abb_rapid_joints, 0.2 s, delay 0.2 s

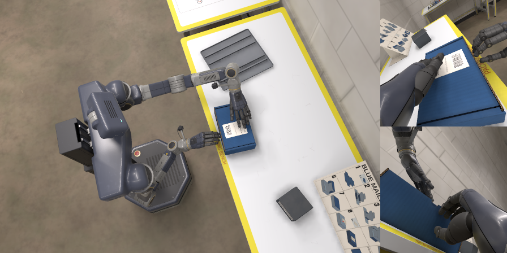R joints -7 -10 -34 101 -119 -53 102, 472 -65 854, 94 -18 -29, 29 -6 96, 24, tips 15 27 125, 22 67 126, 4 66 125, -13 67 122, -28 68 109. L joints 4 75 -31 38 76 -97 -57, 595 20 885, -17 -13 -98, -9 99 -11, 28, tips 56 -104 74, 27 -140 101, 4 -153 102, -17 -144 98, -40 -123 85. Torso joints 443. Base. Camera 351 -514 2353, 0 34 -94, 95 -30 -10
T_ROB_R: MoveAbsJ [-7.0,-10.1,-34.3,101.4,-118.9,-52.9,102.3], vmax, fine, tool0;
T_ROB_R: g_MoveTo 24.3;
T_ROB_R: Set_thumb [14.8,27.0,124.6];
T_ROB_R: Set_index [21.6,66.6,125.8];
T_ROB_R: Set_middle [4.4,66.1,125.4];
T_ROB_R: Set_ring [-12.5,66.8,121.6];
T_ROB_R: Set_little [-27.5,68.5,109.2];
T_ROB_L: MoveAbsJ [4.4,74.6,-31.0,38.1,75.5,-96.5,-57.3], vmax, fine, tool0;
T_ROB_L: g_MoveTo 27.9;
T_ROB_L: Set_thumb [55.7,-103.9,74.3];
T_ROB_L: Set_index [26.6,-140.1,101.1];
T_ROB_L: Set_middle [4.1,-153.5,101.8];
T_ROB_L: Set_ring [-17.4,-144.4,97.5];
T_ROB_L: Set_little [-39.7,-122.8,84.8];
Set_torso [442.7];
Set_base [0.0,0.0,0.0];

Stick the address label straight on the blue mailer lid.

T_ROB_R: MoveAbsJ [-7.3,-12.2,-30.9,102.5,-122.0,-47.6,106.9], vmax, fine, tool0;
T_ROB_R: Set_thumb [14.9,26.5,124.3];
T_ROB_R: Set_index [20.6,66.6,125.9];
T_ROB_R: Set_middle [4.5,65.6,125.2];
T_ROB_R: Set_ring [-12.8,66.4,121.6];
T_ROB_R: Set_little [-27.5,68.7,109.2];
T_ROB_L: MoveAbsJ [5.2,70.0,-31.3,45.3,73.6,-93.1,-51.2], vmax, fine, tool0;
T_ROB_L: g_MoveTo 28.0;
T_ROB_L: Set_thumb [55.7,-103.9,74.2];
T_ROB_L: Set_index [27.1,-143.1,97.1];
T_ROB_L: Set_middle [4.1,-153.6,101.6];
T_ROB_L: Set_ring [-17.3,-144.4,97.5];
